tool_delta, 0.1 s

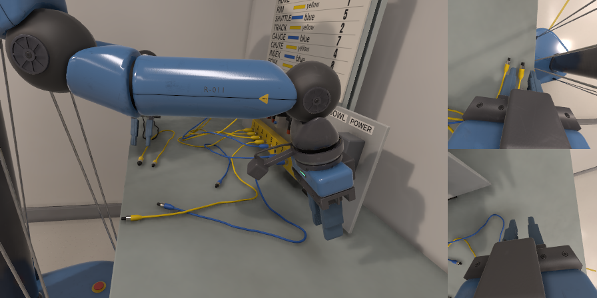R 198 258 361, 37 92 6, 17 0 -99, 25. L -200 299 717, 5 91 -42, -99 0 -12, 28. Base. Camera 362, 4 38 92, 99 -12 0

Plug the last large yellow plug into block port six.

R500500500 L497501508
